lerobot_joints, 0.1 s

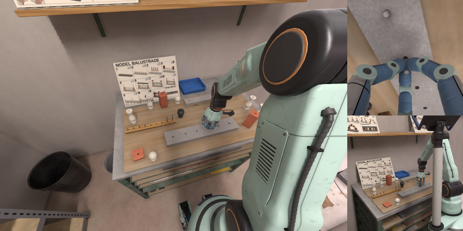R joints 15 17 118 3 38 -149, 392 -105 71, 0 0 -100, -67 74 0, 3, tips 0 -8 146, 9 6 147, -9 5 146. Torso joints 280. Base. Head -14 50. Camera 47 191 646, 62 -16 -77, -24 -97 0
{"j1.pos": 14.6, "j2.pos": 16.8, "j3.pos": 118.0, "j4.pos": 3.1, "j5.pos": 38.0, "j6.pos": -149.1, "grip.pos": 2, "thumb_x.pos": 0.0, "thumb_y.pos": -8.1, "thumb_z.pos": 146.4, "index_x.pos": 8.9, "index_y.pos": 5.6, "index_z.pos": 146.7, "middle_x.pos": -8.9, "middle_y.pos": 5.2, "middle_z.pos": 146.1, "t1.pos": 280.0, "forward.pos": 0.0, "left.pos": 0.0, "turn_left.pos": 0.0, "pan.pos": -14.0, "tilt.pos": 49.9}

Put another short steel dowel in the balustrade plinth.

{"j1.pos": 14.7, "j2.pos": 17.4, "j3.pos": 117.9, "j4.pos": 3.2, "j5.pos": 37.5, "j6.pos": -149.3, "grip.pos": 0, "thumb_x.pos": 0.0, "thumb_y.pos": -2.1, "thumb_z.pos": 143.3, "index_x.pos": 0.6, "index_y.pos": 0.5, "index_z.pos": 141.8, "middle_x.pos": -1.8, "middle_y.pos": 1.7, "middle_z.pos": 142.0, "t1.pos": 280.0, "forward.pos": 0.2, "left.pos": 0.0, "turn_left.pos": 0.0, "pan.pos": -14.0, "tilt.pos": 50.0}
